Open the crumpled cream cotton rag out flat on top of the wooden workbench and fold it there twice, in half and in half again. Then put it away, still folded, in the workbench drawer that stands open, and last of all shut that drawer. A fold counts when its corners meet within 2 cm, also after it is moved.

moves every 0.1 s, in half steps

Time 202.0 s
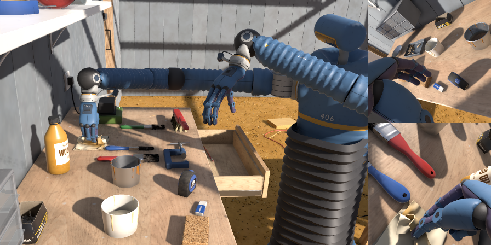C521 R419642566499597525504525403000t516527645i516543642m506537571r491534560e495601667 L533593510500600500565500576116t515527639i523389642m506389642r490388637e654575472

R504496499t499492499i499523500r500498510
Rt498490499i499519501
Rt499497500i500508500m500500503
Ri500501500
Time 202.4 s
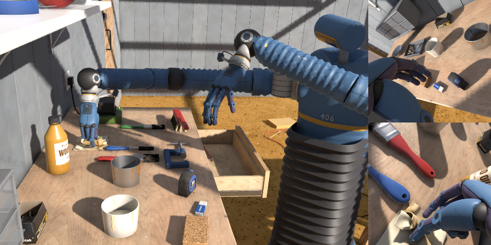C521 R419642566499597525504525403017t516519644i515566642m506536574r491532570e495601666 L533593510500600500565500576116t515527639i523389642m506389642r490388637e654575472

R503492501t499497500i500501500m500500503
R503478501e500490487
R503460501m500500503
R499438509496502501500t499497500i500503500
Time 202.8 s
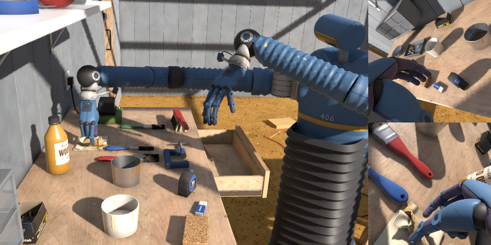C521 R419638566499597525504525403020t516516645i515567642m506536576r491532570e495599666 L532593510500600500565500576116t515527639i523389642m506389642r490388637e654575472

R493428517492506501500
R482434535485512501500m501500502
R474450550480518502500m501499502
R468460559475520502500
